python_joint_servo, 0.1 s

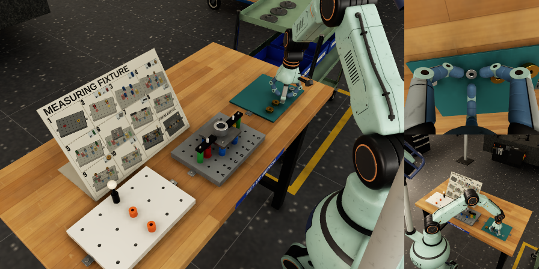R joints 43 45 86 8 43 -102, 396 -396 856, 0 0 -100, 60 80 0, 32, tips 0 -24 132, 21 12 133, -21 12 132. Torso joints 281. Base. Camera 4 610 1619, 45 -57 -69, -78 -63 1
arm.servo_j([0.758, 0.789, 1.506, 0.133, 0.756, -1.774])
arm.gripper.move(0.032)
arm.move_thumb(0.000, -0.024, 0.132)
arm.move_index(0.021, 0.012, 0.133)
arm.move_middle(-0.021, 0.012, 0.132)
torso.move(0.281)
base.move(0.000, 0.000, 0.000)

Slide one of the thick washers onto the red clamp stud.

arm.servo_j([0.759, 0.787, 1.510, 0.134, 0.753, -1.785])
arm.gripper.move(0.034)
arm.move_thumb(0.000, -0.027, 0.132)
arm.move_index(0.023, 0.014, 0.133)
arm.move_middle(-0.023, 0.013, 0.133)
